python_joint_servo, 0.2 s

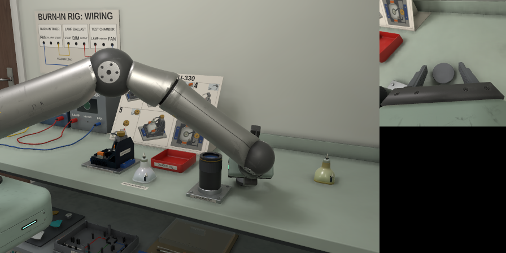R joints -37 62 -8 65 74 68 60, 531 527 30, -32 78 -53, 93 38 0, 75. Torso joints 485. Base. Camera 775 -348 405, -42 87 -26, 90 44 2
arm.servo_j([-0.637, 1.077, -0.147, 1.137, 1.299, 1.186, 1.047])
arm.gripper.move(0.075)
torso.move(0.485)
base.move(0.000, 0.000, 0.000)

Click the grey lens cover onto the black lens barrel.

arm.servo_j([-0.635, 1.090, -0.142, 1.134, 1.302, 1.179, 1.036])
